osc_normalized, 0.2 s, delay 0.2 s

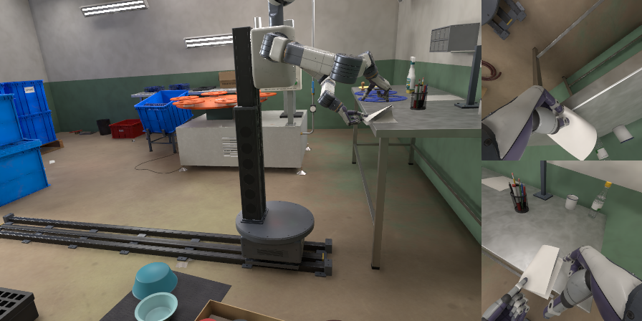R 518 27 920, -15 38 -91, 99 13 -11, 70, tips 15 -12 123, 15 101 125, 6 44 74, -10 40 67, -21 39 60. L 481 118 814, 100 0 0, 0 4 100, 0, tips 15 -39 125, 19 -51 126, 6 -45 63, -10 -43 56, -22 -42 51. Base. Camera 302 -1618 1146, -27 91 -30, 96 26 -7

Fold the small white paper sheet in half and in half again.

[0.010, 0.171, -0.013, -0.064, -0.002, -0.217, -0.45, 0.000, 0.000, 0.000, 0.000, 0.000, 0.000, 0.000, 0.000, 0.000, 0.000, 0.000, 0.000, 0.000, 0.000, 0.000, 0.000, 0.000, 0.000, 0.000, 0.000, 0.000, 1.00, 0.000, 0.000, 0.000, 0.000, 0.000, 0.000, 0.000, 0.000, 0.000, 0.000, 0.000, 0.000, 0.000, 0.000, 0.000, 0.000, 0.000, 0.000]
